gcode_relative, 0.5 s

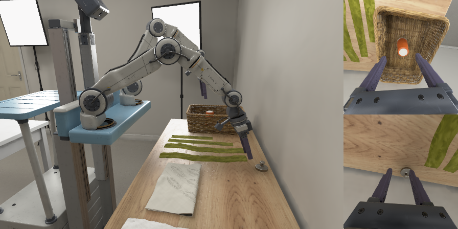R 869 -92 969, 33 5 -94, -15 99 0, 44. L 669 399 1104, 15 4 -99, -23 97 1, 76. Camera 713 -944 1374, -18 94 -28, 98 18 -1

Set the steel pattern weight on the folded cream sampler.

T1 G91 G1 X51.5 Y28.7 Z-47.2 A-0.2 B0.6 C1.8 S44.2
